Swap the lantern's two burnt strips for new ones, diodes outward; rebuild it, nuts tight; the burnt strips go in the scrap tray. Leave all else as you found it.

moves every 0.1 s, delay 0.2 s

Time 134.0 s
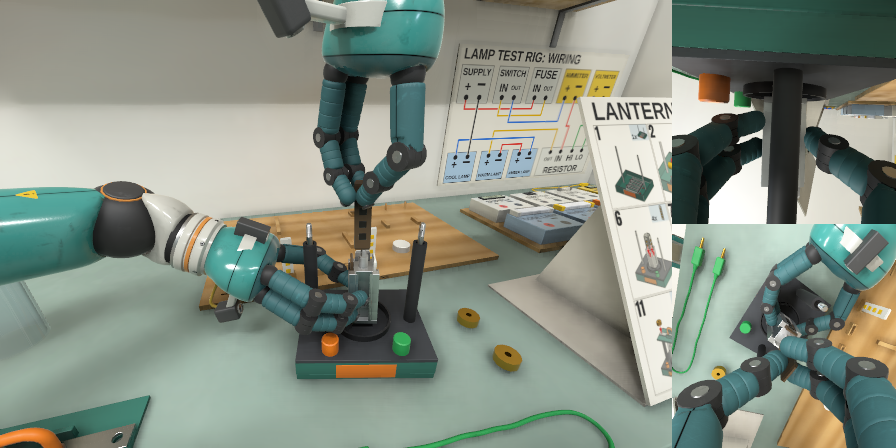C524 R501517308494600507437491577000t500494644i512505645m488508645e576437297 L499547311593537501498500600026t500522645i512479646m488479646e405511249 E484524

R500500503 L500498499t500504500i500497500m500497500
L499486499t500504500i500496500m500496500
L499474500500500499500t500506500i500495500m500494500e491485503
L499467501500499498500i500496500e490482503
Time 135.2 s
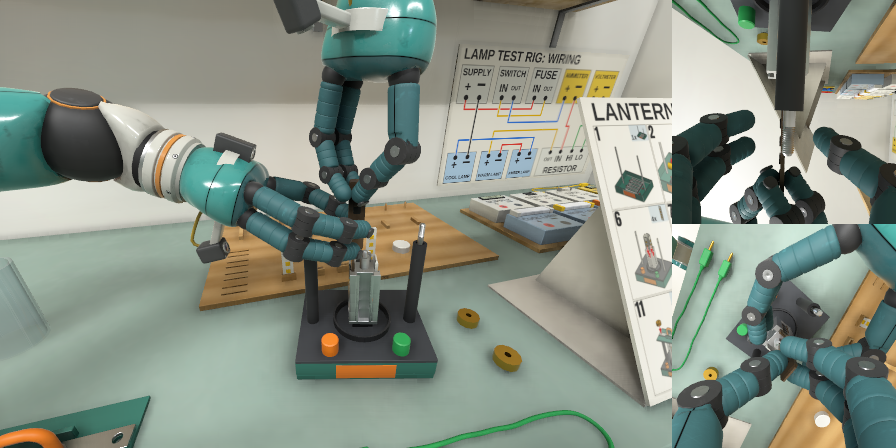C524 R501517310491600498430495571000t500494644i512505645m488508646e577440298 L499526311594534502497500600043t500531645i512470646m488470647e398500251 E484524

Lt500495500m500506499
Lt500495500i500504500
Lt500495500i500504500m500505500
Lt500495500i500504500m500504500
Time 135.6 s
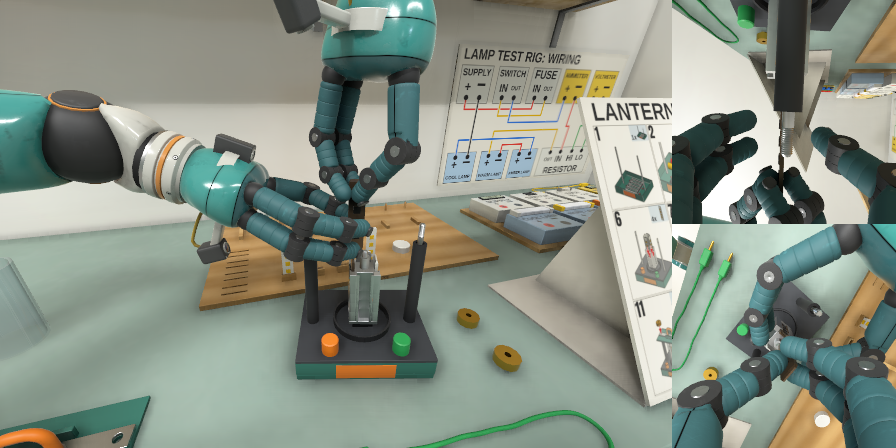C524 R501517310491600498430495571000t500494644i512505645m488508646e577440298 L499527311594534502497500600038t500528645i512473646m488474646e398501251 E484524

Lt500495500i500504500m500504500
Lt500495500i500504500m500504500
Lt500495500i500504500m500504500
Lt500495500i500504500m500504500
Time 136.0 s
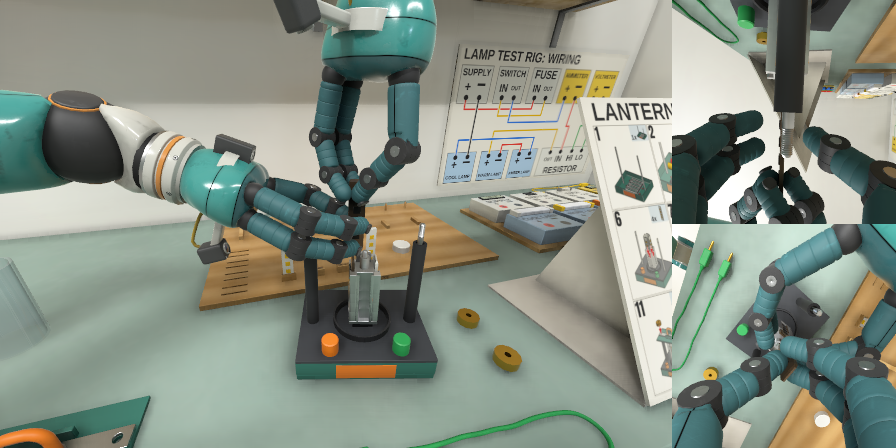C524 R501517310491600498430495571000t500494644i512505645m488508646e577440298 L499527311594534502497500600027t500522645i512477646m488479646e398501251 E484524

Lt500495500i500504500m500504500
Lt500495500i500504500m500504500
Lt500495500i500504500m500504500
Lt500495500i500504500m500504500
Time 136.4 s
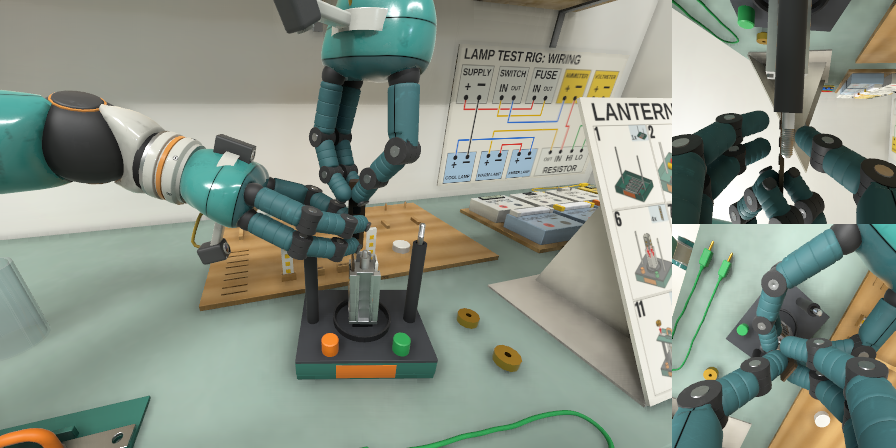C524 R501517310491600498430495571000t500494644i512505645m488508646e577440298 L499527311594534502497500600017t500516645i512482646m488483646e398501251 E484524

Lt500495500i500504500m500504500
Lt500495500i500504500m500504500
Lt500495500i500504500m500504500
Lt500496500i500504500m500504500
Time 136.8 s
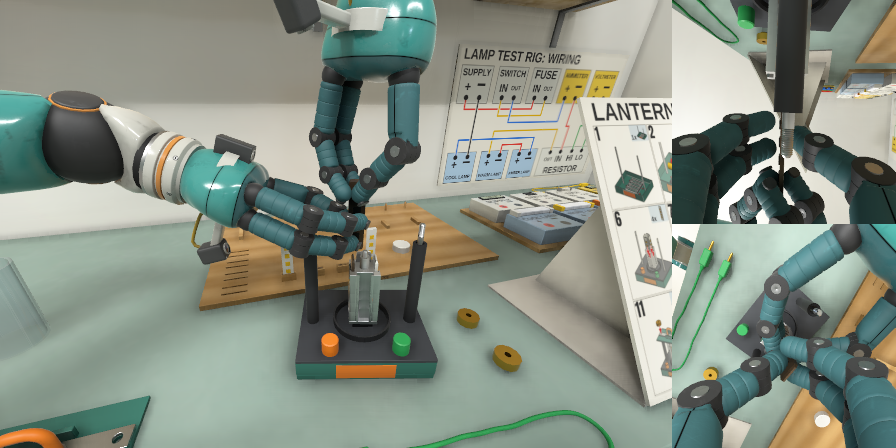C524 R501517310491600498430495571000t500494644i512505645m488508646e577440298 L499527311594534502497500600007t500510645i512486646m488488646e398501251 E484524

Lt500501500i500505500m500499500
Lt500497498i500502499m500502499
Lt500492496i500504498m500505498
Lt500487494i500506497m500509497
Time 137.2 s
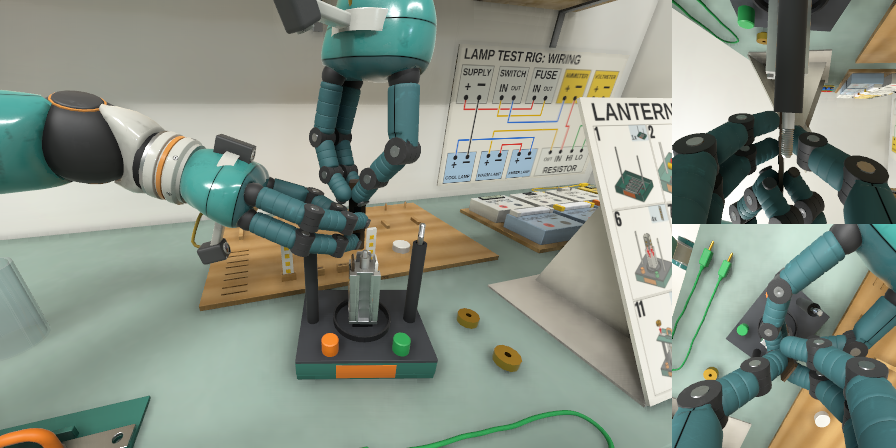C524 R501517310491600498430495571000t500494644i512505645m488508646e577440298 L499527311594534502497500600001t500508646i512489647m488490647e398501251 E484524

Li500507496
Li500508497m500508497
Rm500497499
Lm500508496
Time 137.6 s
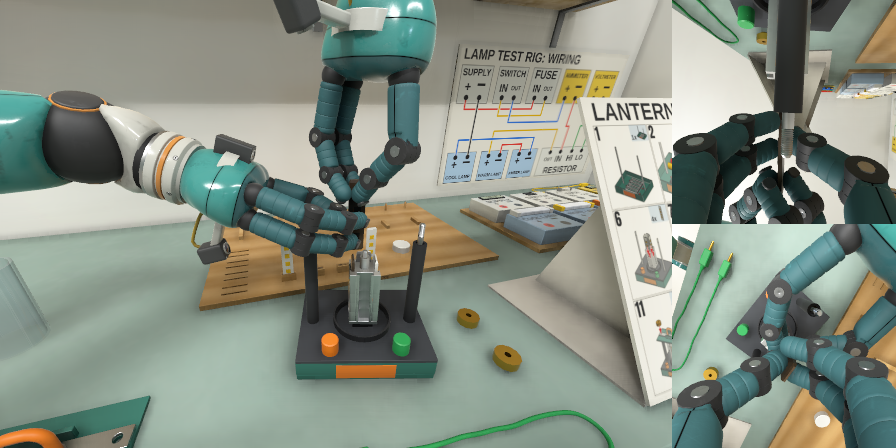C524 R501517310491600498430495571000t500494644i512505645m488508646e577440298 L499527311594534502497500600000t500506645i512490646m488491646e398501251 E484524

Li500508497
hold
hold
Rt500502499m500498499
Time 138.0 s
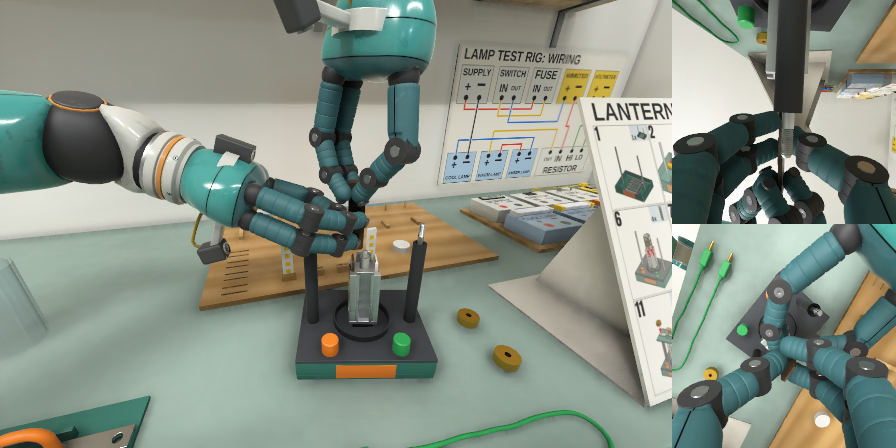C524 R501517310491600498430495571000t500494644i512505645m488508646e577440298 L499527311594534502497500600000t500506645i512490646m488491646e399501251 E484524

Rt500501500m500499500
Rt500498500i500502500m500502500
Rt500497500i500503500m500503500
Rt500496500i500505500m500504500
Rt500490500i500509501m500508500
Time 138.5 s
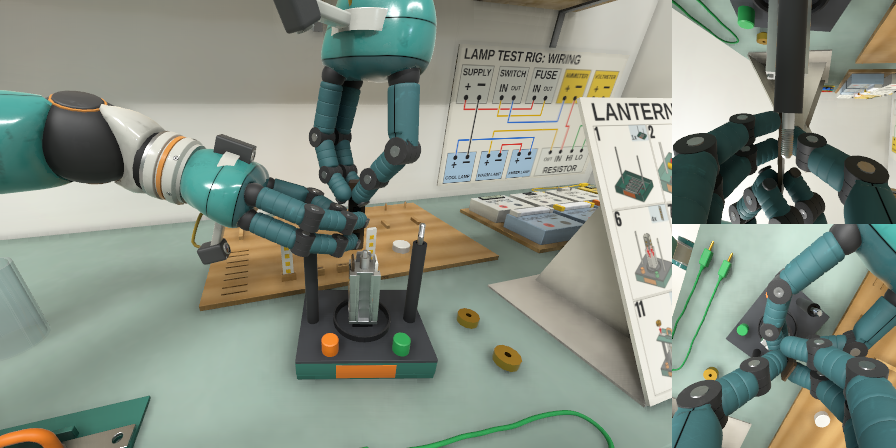C524 R501517310491600498430495571000t500493644i512506645m488509646e577440298 L499527311594534502497500600000t500506645i512490646m488491646e398501251 E484524

Rt500491501i500509501
Rt500493501i500507501
Rt500496501i500504501
hold
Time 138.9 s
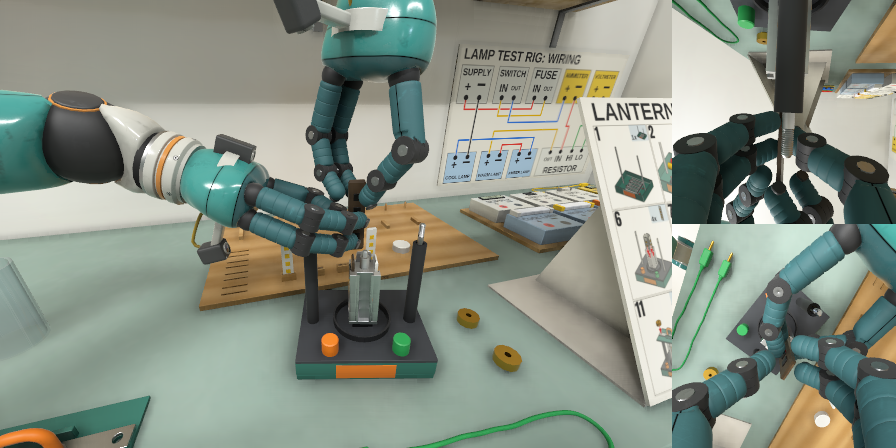C524 R501517310491600498430495571014t500484645i512515646m488516646e577440298 L499527311594534502497500600000t500506645i512490646m488491646e398501251 E484524

hold
Ri500501500
R500493501
R501481504500499499500
R503484514501497497500
R506502530502493493500
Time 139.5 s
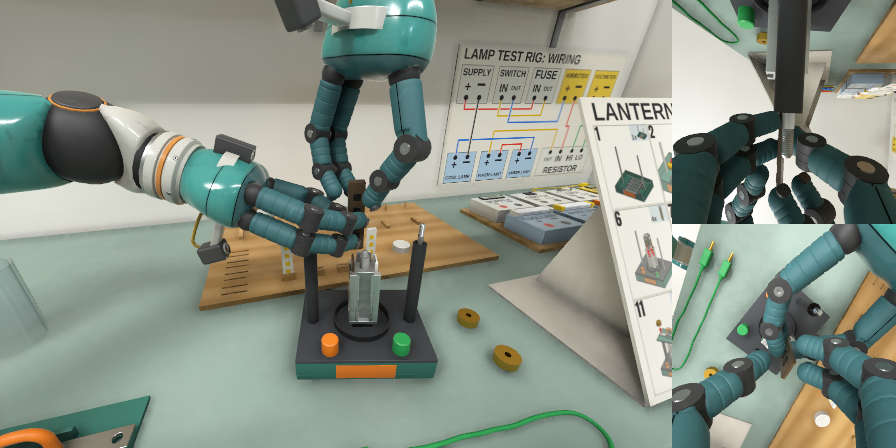C524 R501516310491600498430495571019t500481645i512517646m488517646e577440298 L499527311594534502497500600000t500506645i512490646m488491646e398501251 E484524

R509521543502489490500 L497495500
R511531552503488489500e475518511 L492484501
R512535554503488489500e472520511 L487474500
R511535552503487489500 L484472499
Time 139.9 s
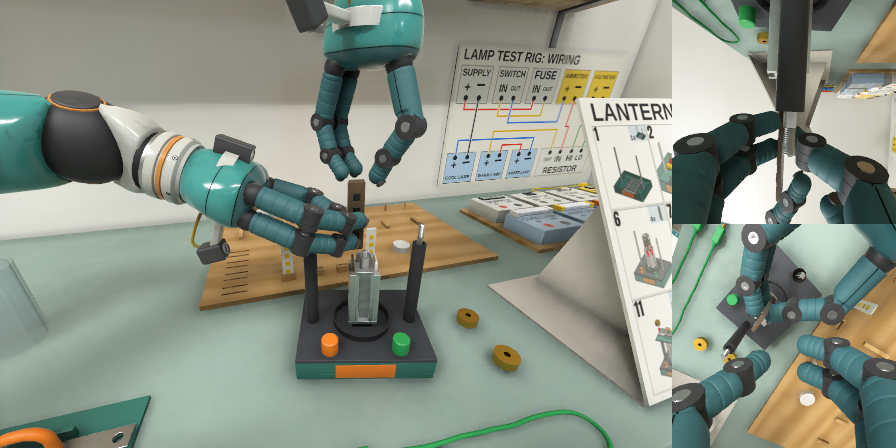C524 R503516322500600500423500564019t500481645i512518646m488517646e573442300 L498526311594534502497500600000t500506645i512490646m488491646e398500251 E484524

R509535540502490491500 L481474498501501501500
R505530523502494495500 L479474497502501503500
R502521509 L477477494503501504500
R501510502501499499500 L474483493504501505500
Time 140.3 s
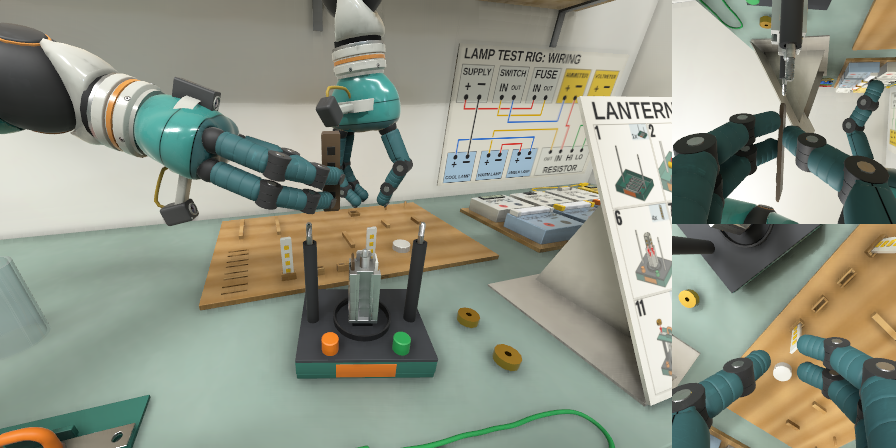C524 R508530343515599503414511550019t500481645i512518646m488517646e561452304 L492515311594535503498499600000t500506645i512490646m488491646e393494249 E484524

L467491490507502508500
L459500487510503512500
L460507487509503512500
L471509490507502510500
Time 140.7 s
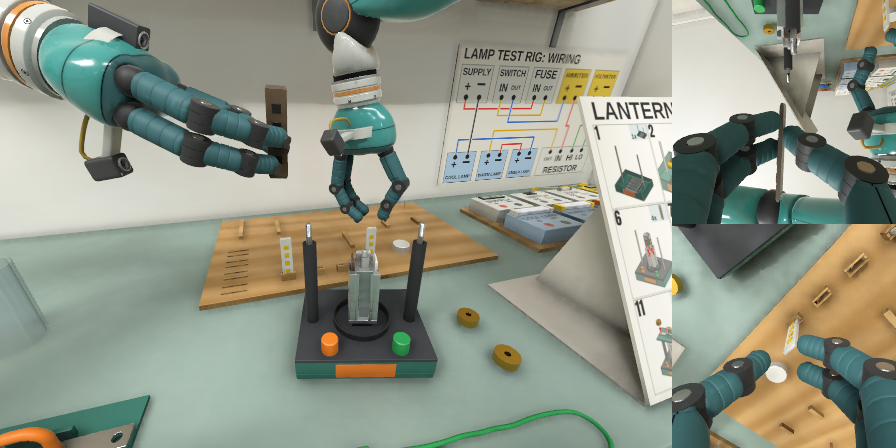C524 R509536345517598505413512548019t500481645i512518646m488517646e559455305 L480508308590543504500492600000t500506645i512490646m488491646e385485244 E484524

L481510492505502508500
L486508494504502506500
L481510493505503507500
L470516488508504512500
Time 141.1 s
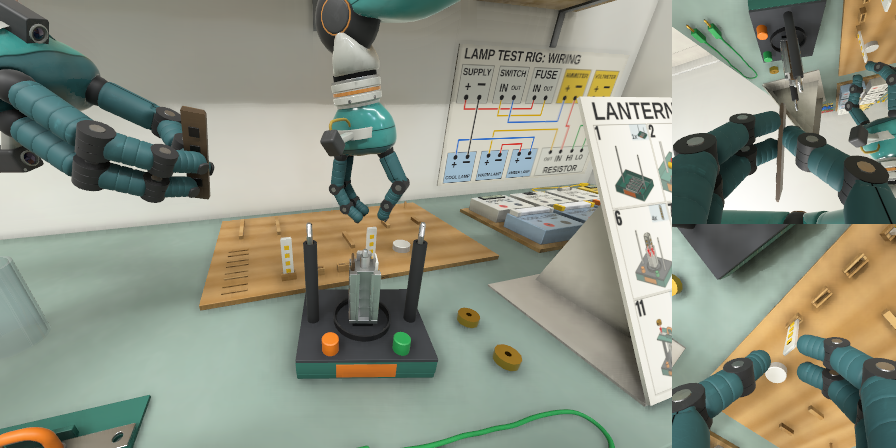C524 R509536345517598505413512548019t500481645i512518646m488517646e559455305 L466511303583555507505481598000t500506645i512490646m488491646e378480236 E484524

L459520484510505516500
L451522481512506518500
L448522480512508520500
L447520480511509521500
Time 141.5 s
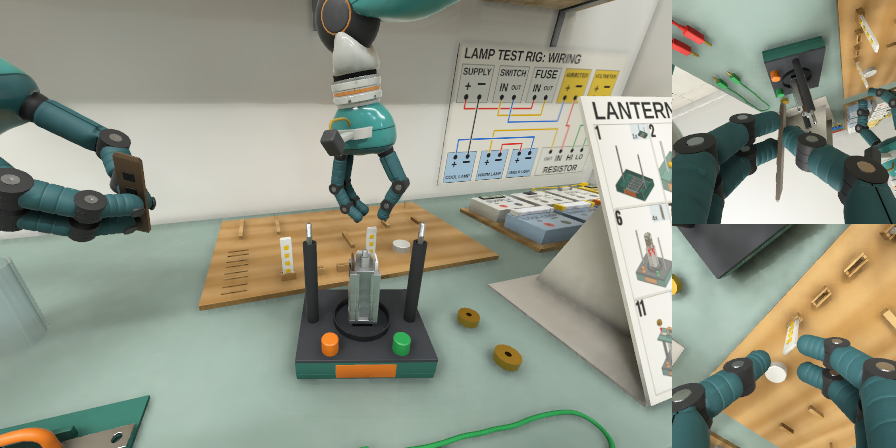C524 R509536345517598505413512548019t500481645i512518646m488517646e559455304 L454518298573568509514472595000t500506645i512490646m488491646e373477228 E484524

L446519480510509521500
L444517480510509521500e491481467
L444515481509509521500
L445514481508510521500
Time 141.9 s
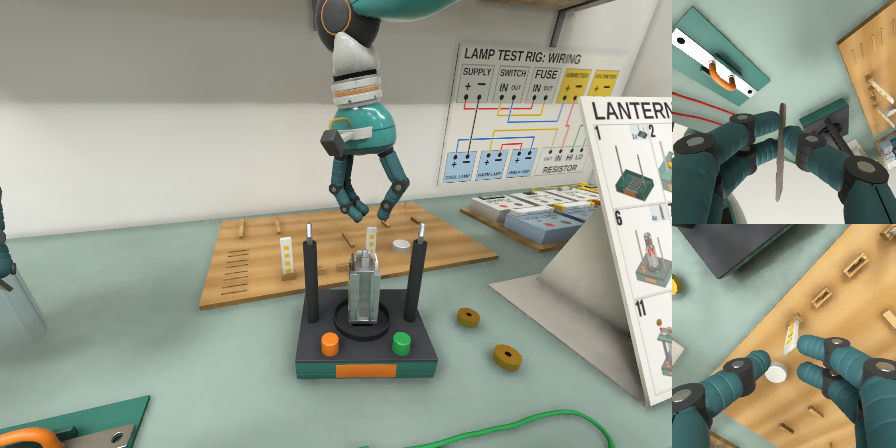C524 R509536345517598505413512548019t500481645i512518646m488517646e559455304 L430527290551585515535464586000t500506645i512490646m488491646e367471214 E484524

R500501500 L446516480507510521500
L444515480507511522500
L444514480505511522500
L445514480504510522500
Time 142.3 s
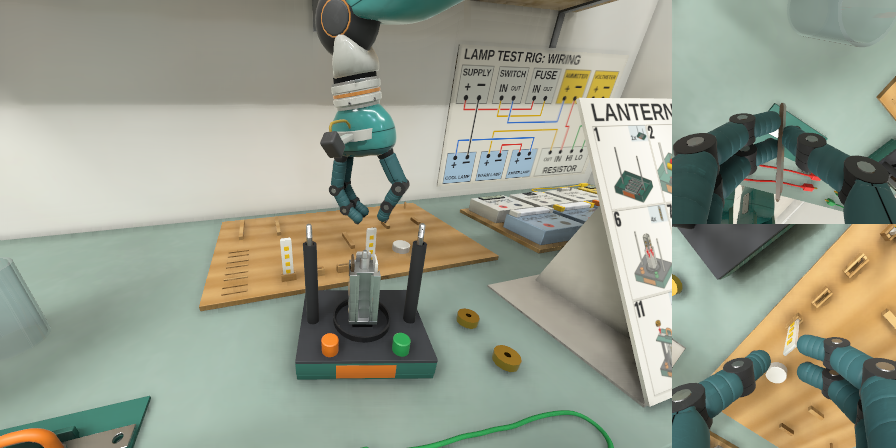C524 R509536345517598505413512548019t500481645i512518646m488517646e559456304 L405534281526594521558468575000t500506645i512490646m488491646e365464200 E484524

L445514481504510522500
L446514481503510521500
L455514484502509518500
L470515489501506512500
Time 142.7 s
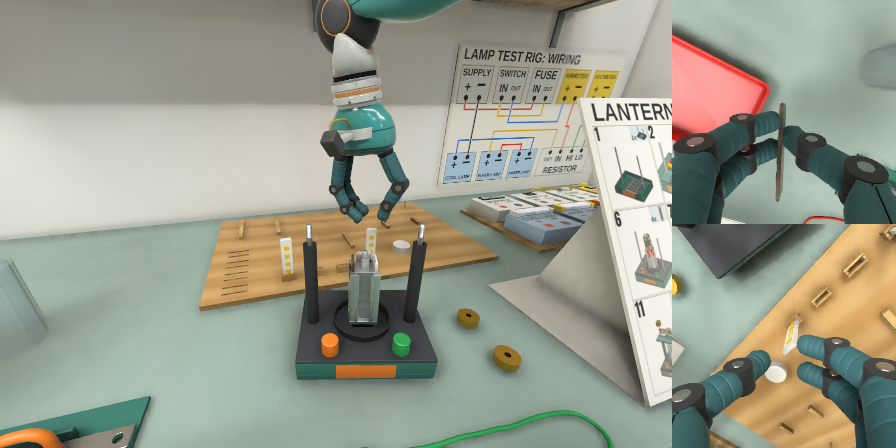C524 R509536345517598505413512548019t500481645i512518646m488517646e559456304 L380541273498597526577485562000t500506645i512490646m488491646e365460189 E484524

L484512495501503507500
L494506498
hold
L500500500i500509496
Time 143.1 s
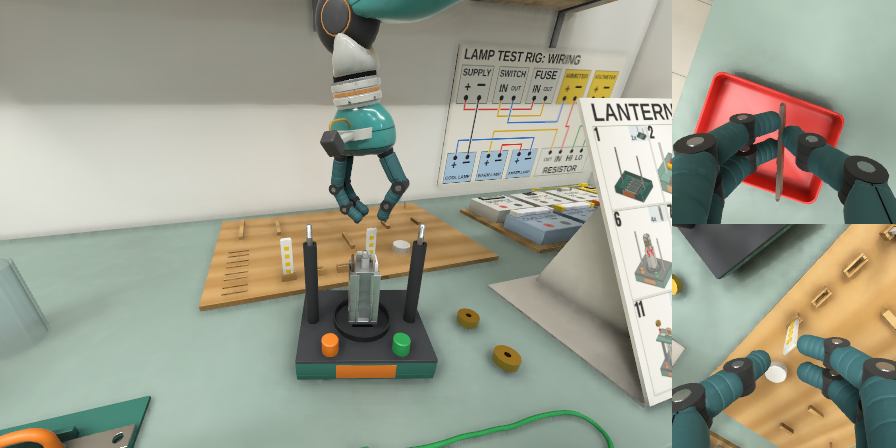C524 R509536345517598505413512548019t500481645i512518646m488517646e559456304 L366547268482594529584500554000t500506645i512490646m488491646e365459185 E484524

hold
R501504502500502500500t500502499i500499500 L501505500t500491496i500508496m500508497
R502510504500504500500t500505498i500497499m500498499 L504515500500499500500
R502514504500505500500t500501500i500499500m500500501 L505521500t500492496i500507497m500507497
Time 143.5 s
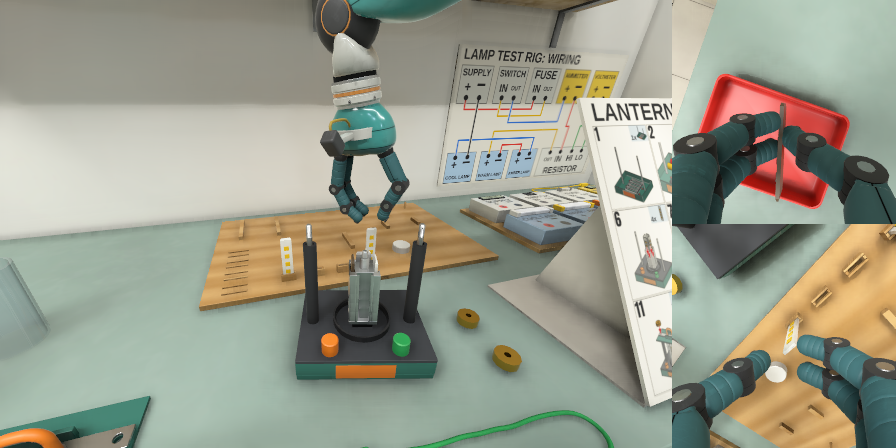C524 R509536345517598505413512548019t500481645i512518646m488517646e559456304 L365547268482594529584500554000t500506645i512490646m488491646e365459185 E484524

R501513503t500503499i500498499m500498499 L503520501e498508507
R500511501t500505499i500496499m500495499e498504501 L501516501
R500510500t500500501i500499501m500499501 L501515500
R499505501t500500501i500500501m500499500 L500510500t500496499i500503499m500504499
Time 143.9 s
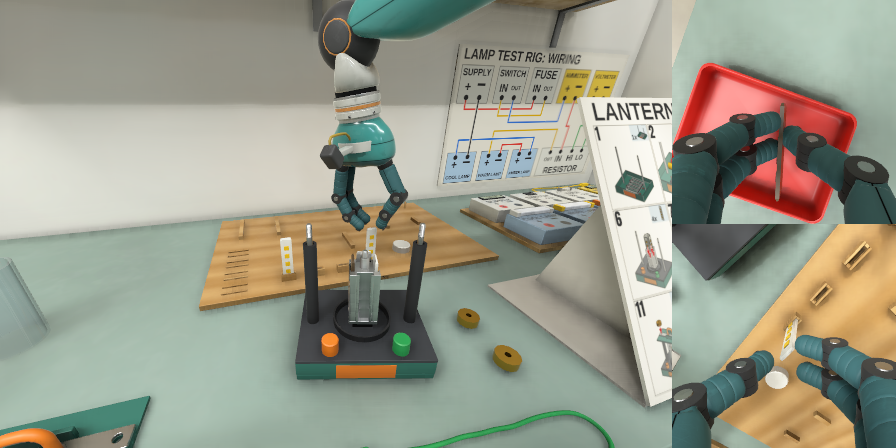C524 R509541347517598504416512553015t500484645i512516646m488517646e558459305 L367554268481594529584500555000t500506645i512490646m488491646e365462187 E484524

Rt500497501m500502501 Lt500500501i500501500m500500501
L501502500t500501500i500499500m500498500
Lt500502499i500497500m500497500
Lt500503499i500496500m500495500
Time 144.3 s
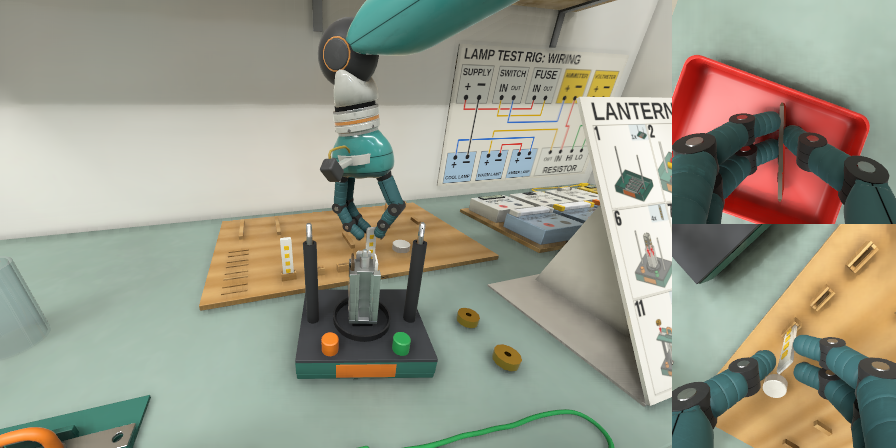C524 R509544347517598504416512553012t500485645i512515646m488515646e557460305 L367558268481594529584500555000t500507646i512490646m488491646e364465189 E484524

Lt500508500i500494500m500492501
Lt500508500m500491501
Li500499500m500490502
Lm500491502
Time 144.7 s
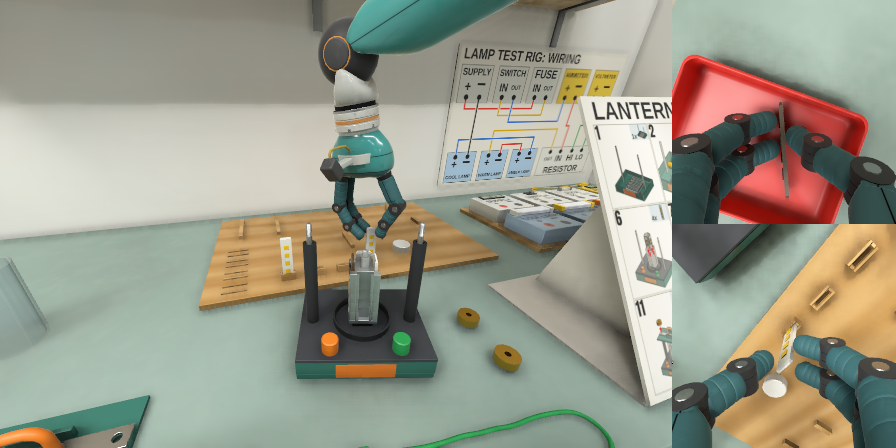C524 R509544347517598504416512553014t500484645i512515646m488516646e557460305 L367558268481594529584500555007t500511645i512486646m488489645e364465189 E484524

Li500501500m500492502
Rt500504500i500495500m500495500 Lt500502500i500498500m500489502
hold
Rt500504500i500495500 L499501499m500490502
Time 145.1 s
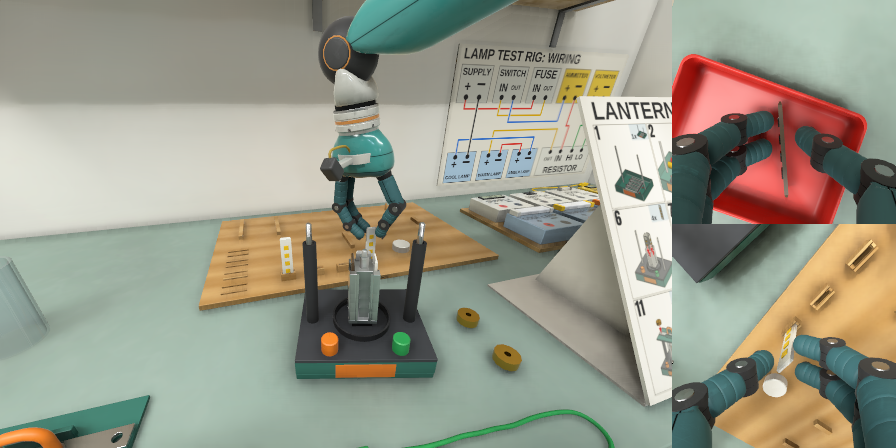C524 R509544347517598504416512553013t500484645i512514647m488515647e557460305 L367558268481594529584500555017t500517645i512484646m488483645e364465189 E484524

Rt500504500i500495500m500495500 Lm500492503
Rt500504500i500495500m500495500
Rt500504500i500495500m500495500
Rt500504500i500496500m500495500
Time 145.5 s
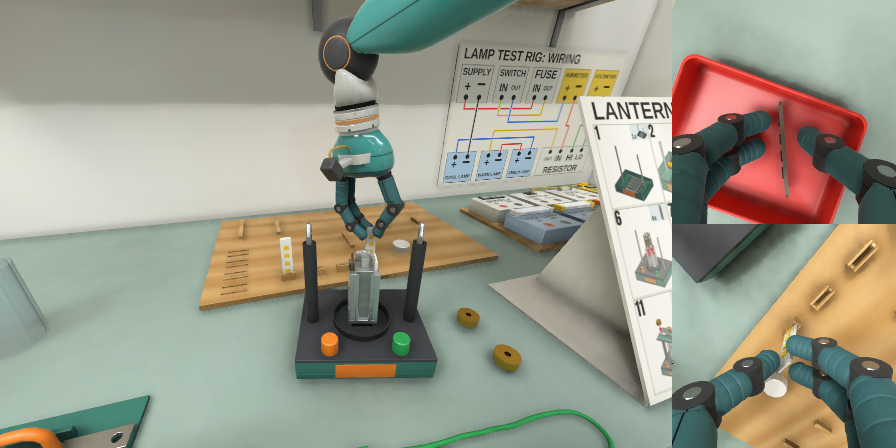C524 R509544347517598504416512553003t500489645i512509647m488510647e557460305 L367558268481594529584500555021t500519645i512482646m488479646e364465189 E484524

Rt500502500i500499500m500499500 Lm500495502
Rt500503499i500497499m500497499 Lm500496502
Rt500505497i500495497m500495497
R500500500t500508496i500494497m500493497 Lm500497502
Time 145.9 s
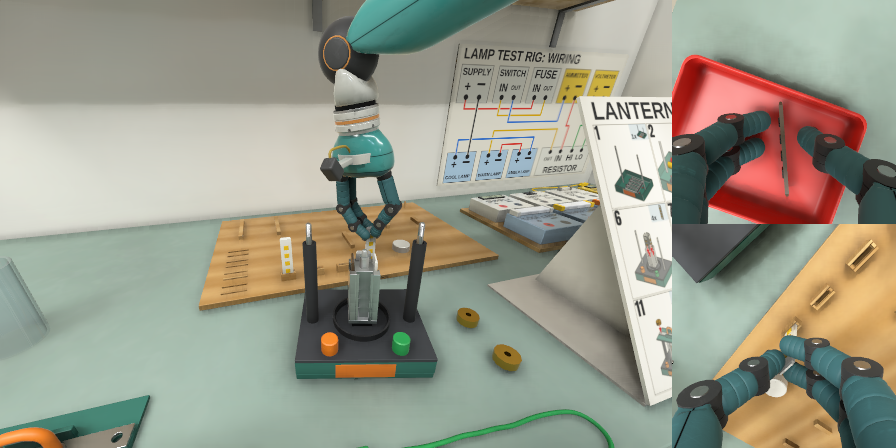C524 R509544347517598504416512553000t500492645i512505647m488506647e557460305 L367558268481594529584500555021t500519645i512482646m488478647e364465189 E484524

hold
R500497500m500493497 L500502500m500497502
R500493500i500496498 L500502500500500499500m500497502
R499487500 L500497500t500502500i500498500m500495502
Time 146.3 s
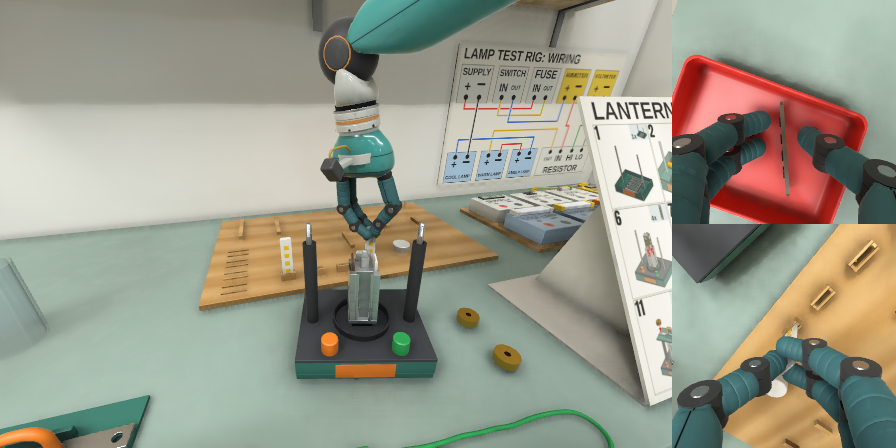C524 R509544347517598504416512553000t500494644i512502645m488506646e557460305 L367558268481594529584500555021t500519645i512482646m488479647e364465189 E484524

R499482500 L500489500
R499479499 L500480500t500502500m500498500
R501479499 L500476499m500504498
R501485500 L500478500m500505498
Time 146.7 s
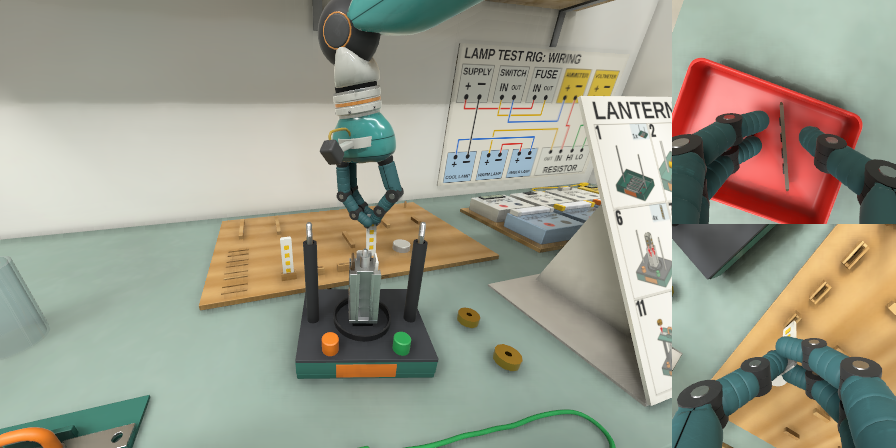C524 R509538347517598504416512553000t500494644i512502645m488505646e558457305 L367555268482594528584500555025t500520645i512481646m488475649e364463188 E484524

R500493500 L500480500
L500486501
hold
L500499500
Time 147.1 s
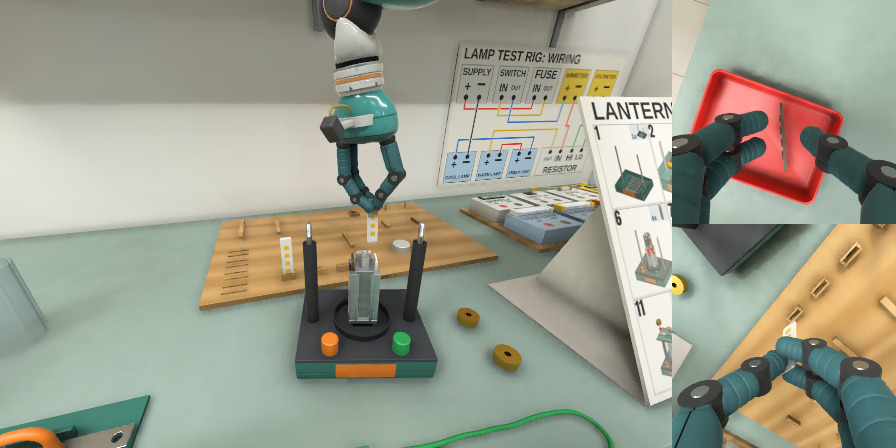C524 R510532347517598504416512553000t500494644i512502645m488505646e559454304 L367546268482594529584500555024t500521645i512480646m488479647e365458185 E484524

hold
hold
R499490497 L503488501500499499500t500509500i500491500m500492500
R498480491501501500500e504484496 L508478504500498497500t500513500i500487500m500488500
R496475477502503500500e508476494 L522480510499496490500
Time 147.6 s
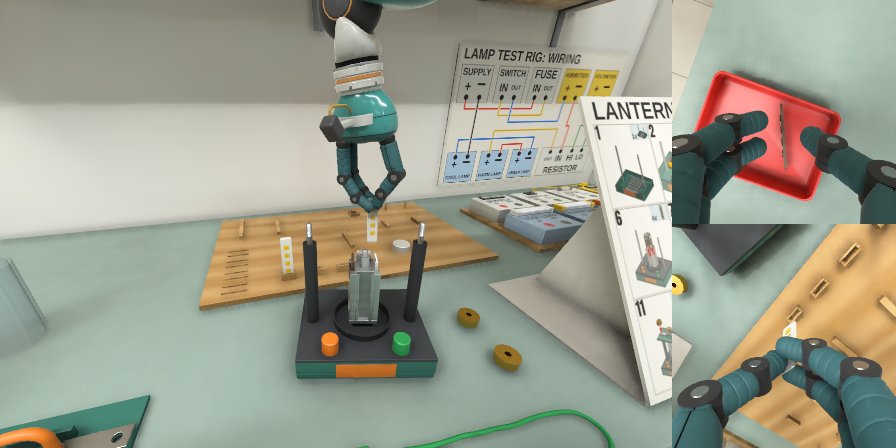C524 R509532346517598504416512553000t500494644i512502645m488505646e559454304 L367545268482594528584500555024t500521645i512480646m488479647e365458184 E484524

R495478462502504500500e511476493 L537490515498492483500
R493479453502504500500e511476492 L549496520496489478500
R491476450502505500500e508475491 L554497523496488476500
R491477449502505500500e504477491 L557500523494488475500m500499500
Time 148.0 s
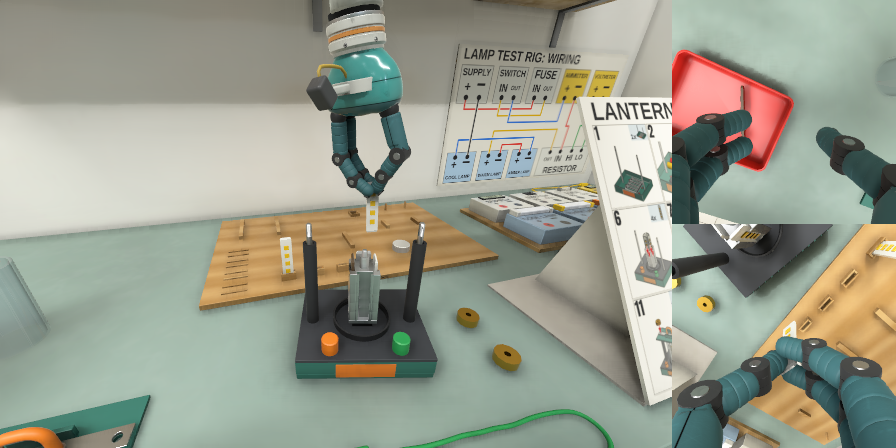C524 R507521332517598507419510557000t500494644i512502645m488505646e564443301 L382537274500597525575483564049t500534645i512468646m488468647e365459190 E484524

R491479451502505500500e501479492 L557500523493488475500
R492486459502504500500e498483493 L557499525493488475500e503518534
R494498469501503500500 L556500524491488475500
R496507483 L557499524490489476500
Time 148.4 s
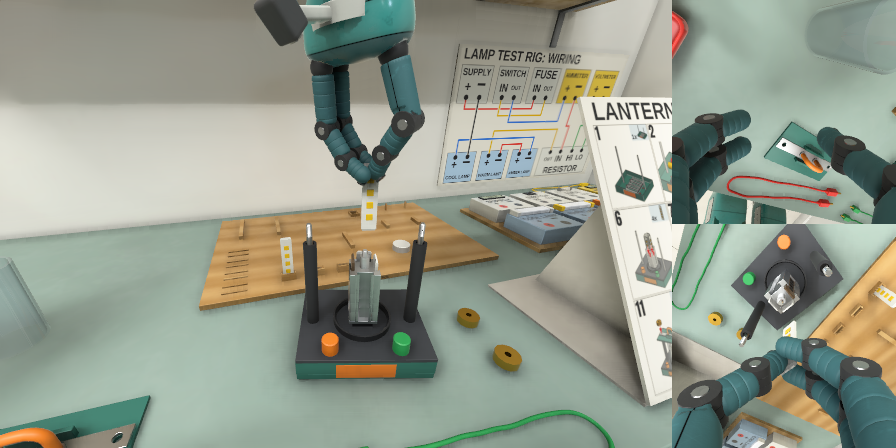C524 R504512313517598510422507563000t500494644i512502645m488505646e565435298 L405537283528594519555467577049t500534645i512467646m488467647e365465200 E484524

R499514493 L557501523489490476500
R500512499 L557501523489490476500
Rt500506498 L557500523488490477500
L557500522486491477500
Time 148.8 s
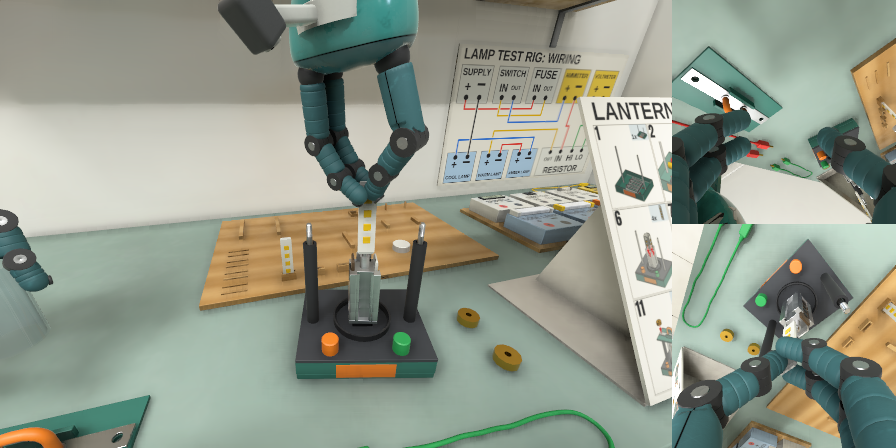C524 R503516307517598510424507564000t500494644i512502645m488505646e563434298 L430537293558581513529465589050t500534645i512467646m488467647e368475215 E484524

L557501522486492477500
Rm500493497 L559501522485493477500
Rt500506497 L558501522484494478500
L554503520486495480500
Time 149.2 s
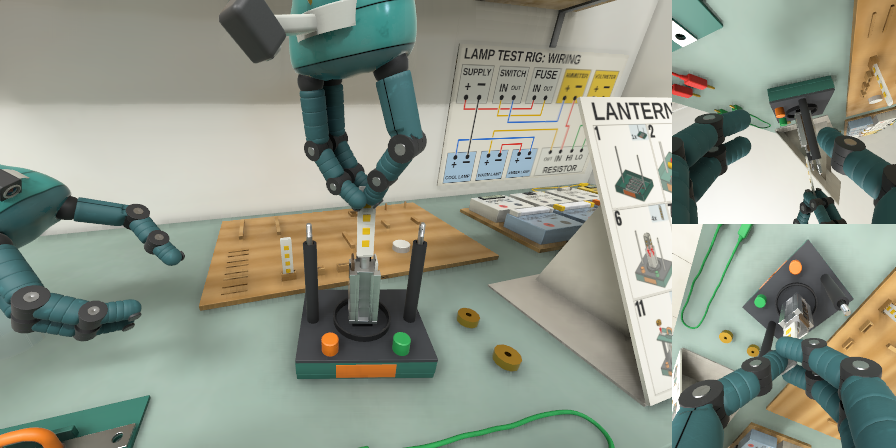C524 R502516307517598510424507564000t500494645i512502645m488505646e563435298 L456536303581559507507479598050t500534645i512467646m488467647e376489230 E484524

L548507517488496484500
L536512510492498490500
L524514505497499496500
L512510501500499499500
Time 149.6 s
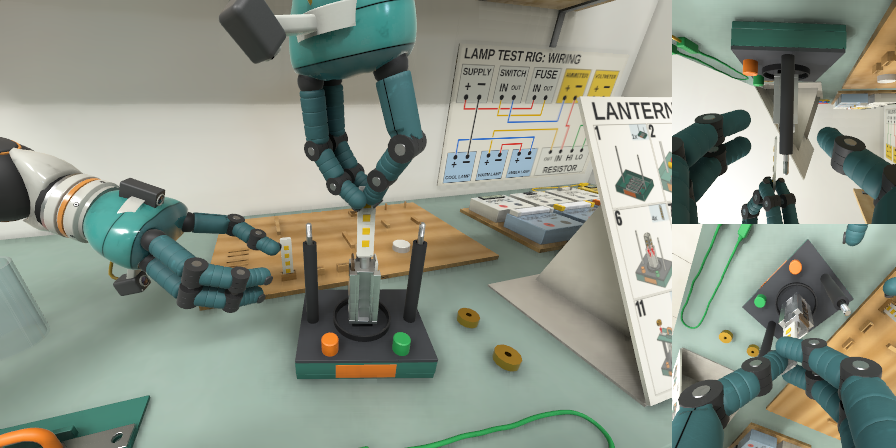C524 R502516307517598510424507564000t500494644i512502645m488505646e563435298 L478538311593536502498499600050t500534645i512467646m488467647e390503242 E484524

hold
hold
hold
L507504500
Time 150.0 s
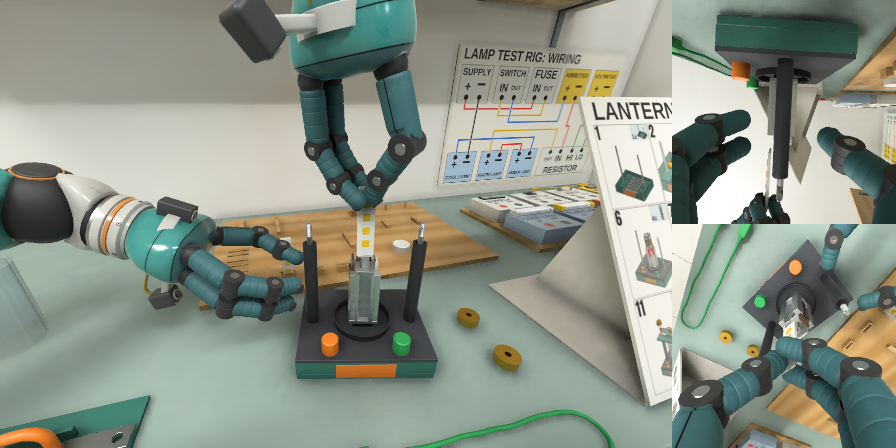C524 R502516307517598510424507564000t500494644i512502645m488505646e563435298 L483541311594534503497500600050t500534645i512467646m488467647e395507244 E484524

L515507500500501500500
L520507500
L521506501
L520507501500501500500
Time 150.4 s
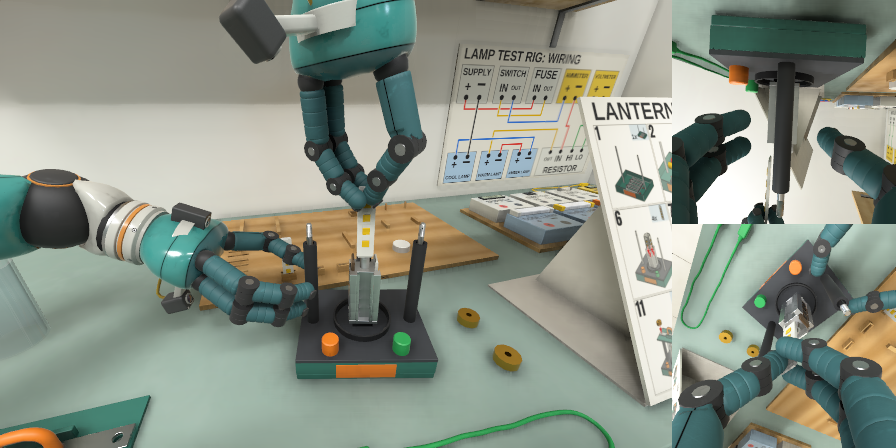C524 R502516307517598510424507564000t500494644i512502645m488505646e563435298 L487543311594534502498500600050t500534645i512467646m488467647e397508245 E484524

L519507500
L519506500
L517506501
L510504500
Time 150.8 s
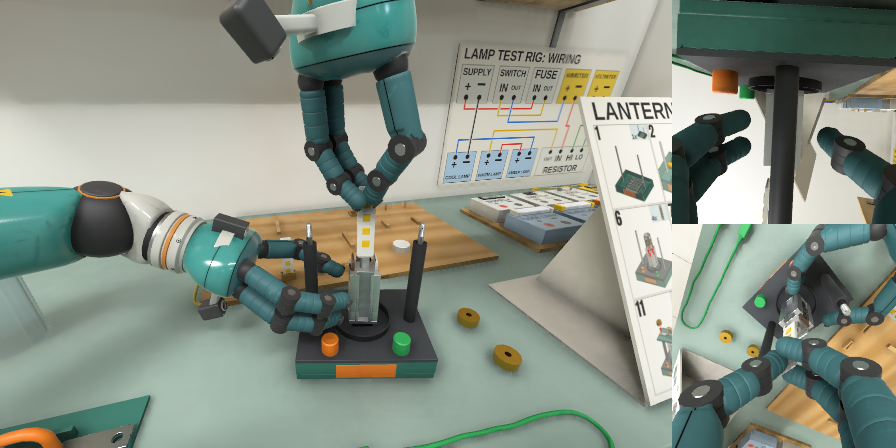C524 R502516307517598510424507564000t500494644i512502645m488505646e563435298 L496546311594534501499500600050t500534645i512467646m488467647e402511248 E484524

hold
hold
Lt500496500i500504500m500505500
Lt500495500
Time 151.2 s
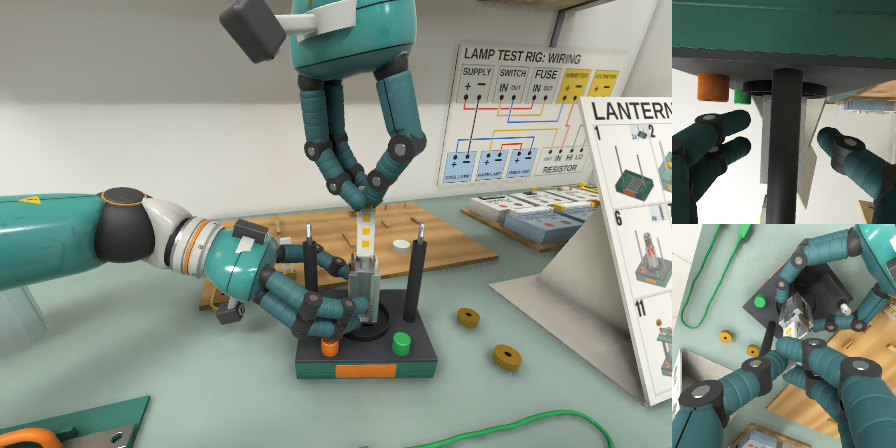C524 R502516307517598510424507564000t500494644i512502645m488505646e563435298 L499547311594534501499500600050t500534645i512467646m488467647e405512249 E484524

Li500505500m500506500
Lt500495500i500505500m500506500
Lt500495500i500504500m500506500
Lt500495500i500504500m500506500
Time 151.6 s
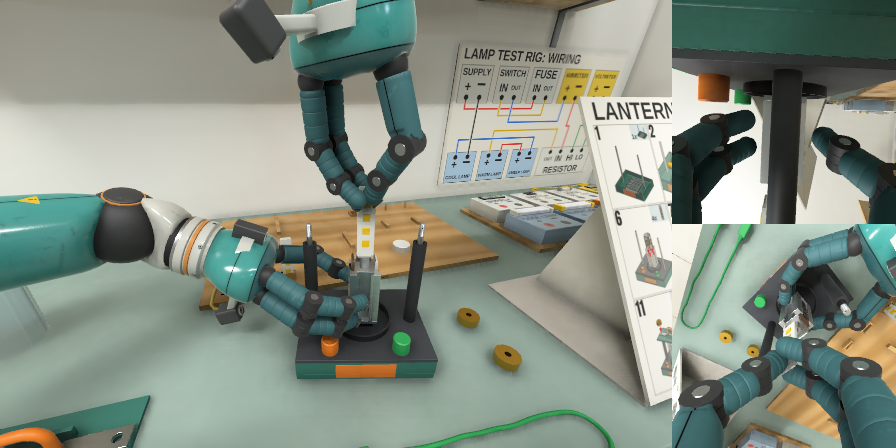C524 R502516307517598510424507564000t500494644i512502645m488505646e563435298 L499547311594534501499500600041t500530645i512471646m488472647e405512249 E484524

Lt500495500i500504500m500506500
Lt500495500i500504500m500506500
Lt500498500i500504500m500501499
Lt500501500i500504500
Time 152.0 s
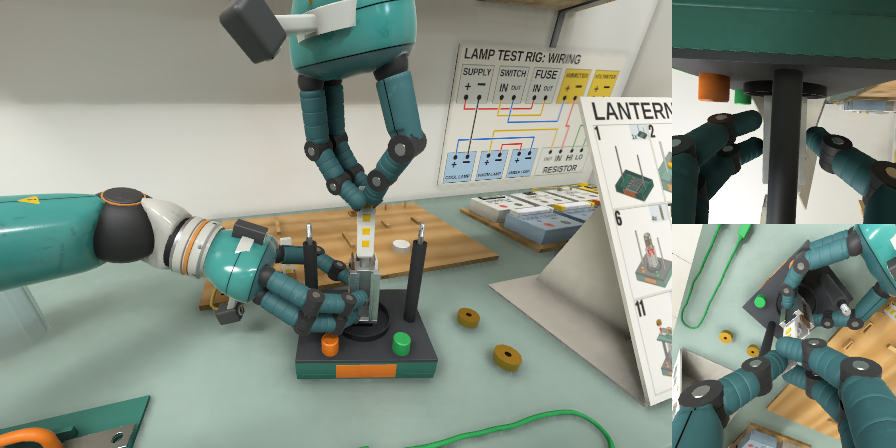C524 R502516307517598510424507564000t500494644i512502645m488505646e563435298 L499547311594534501499500600030t500524645i512476646m488478647e405512249 E484524

Lt500498499i500500501m500503499
Lt500493498i500503499m500507499
Lt500487496i500506498m500510498
Lt500485495i500510496m500512496
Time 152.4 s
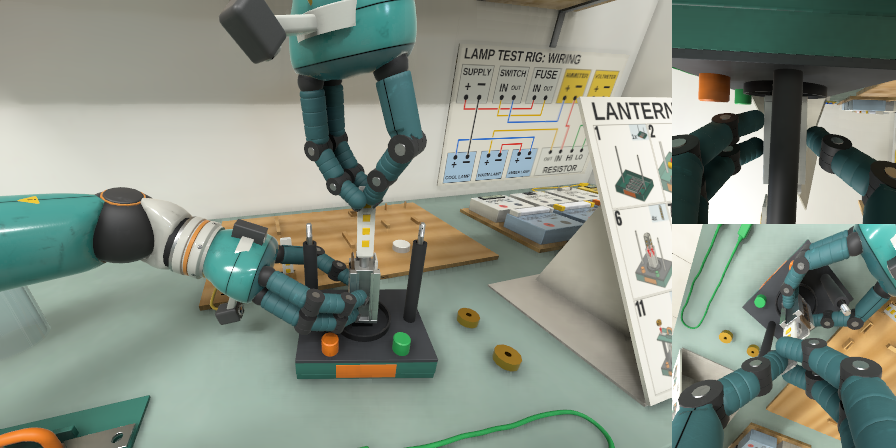C524 R502516307517598510424507564000t500494644i512502645m488505646e563435298 L499547311594534501499500600029t500524646i512478647m488479647e405512249 E484524

Li500509497
Lm500512496
R501504500500501500500
R501508501
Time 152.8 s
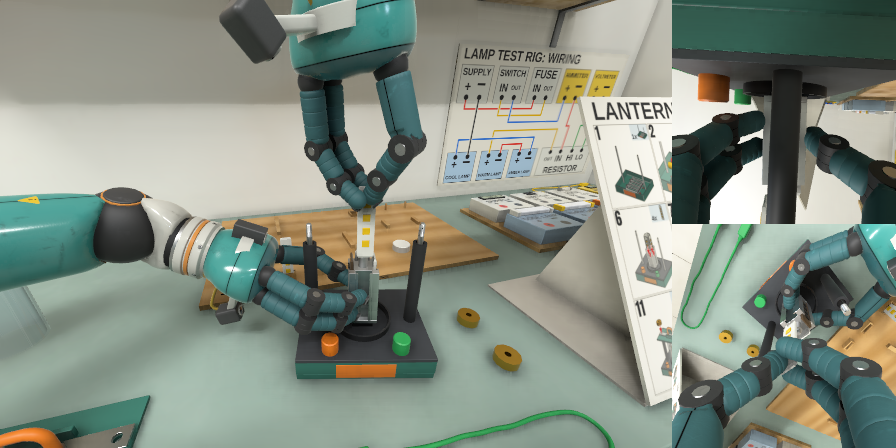C524 R502516307517598510424507564000t500494644i512502645m488505646e563435298 L499547311594534501499500600026t500522645i512479646m488480647e405512249 E484524

R501509501499501499500
R500507501
R500504500
hold
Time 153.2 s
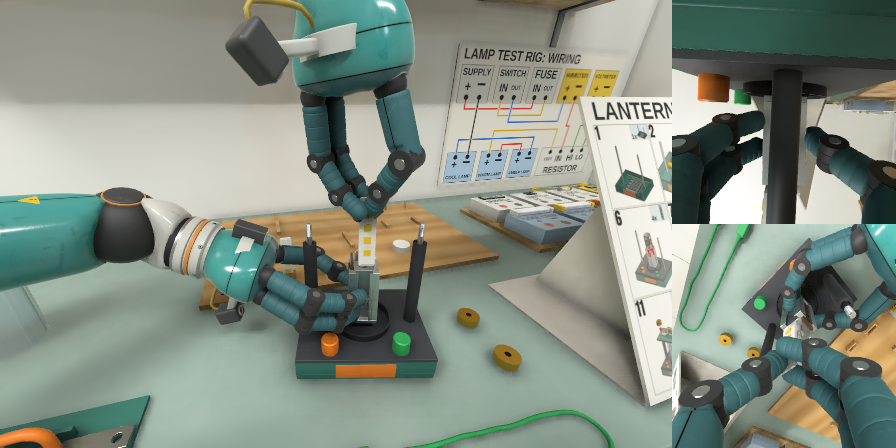C524 R503519307518598509425508565000t500494644i512502645m488505646e563436299 L499547311594534501499500600026t500522645i512479646m488480647e405512249 E484524

hold
hold
R499501500500501500500
R498501500
R498502500500501500500
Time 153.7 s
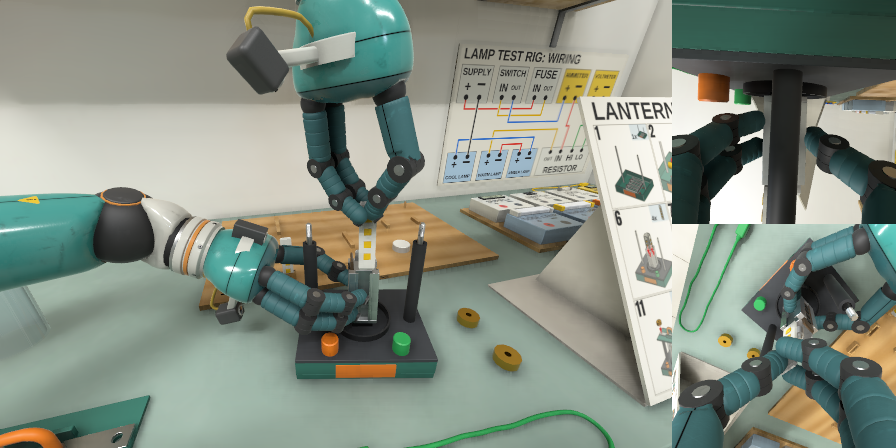C524 R503520307518598509425508565000t500494644i512502645m488505646e562437299 L499547311594534501499500600026t500522645i512479646m488480647e405512249 E484524

R499502500
R500503500
R501504500
R501505500
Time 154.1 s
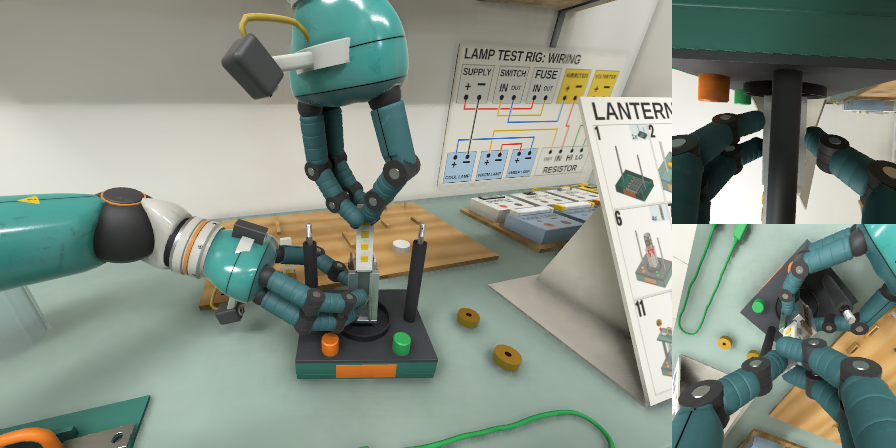C524 R502521307518598509426508566000t500494644i512502645m488505646e562437299 L499547311594534501499500600026t500522645i512479646m488480647e405512249 E484524

R500504500
hold
hold
hold
